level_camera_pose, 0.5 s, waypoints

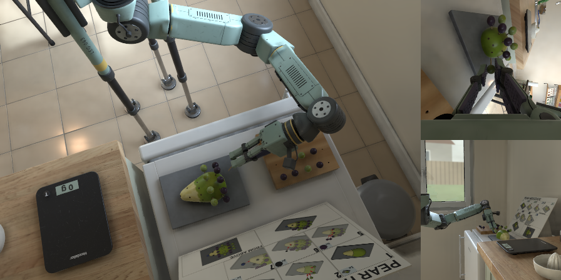R 29 785 212, -80 53 -27, -57 -82 9, 15. Base. Camera 1699, -6 94 32, 100 6 0
R507696303420553473443418509015 B500500500

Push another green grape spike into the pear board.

R505698301419552473443419514012
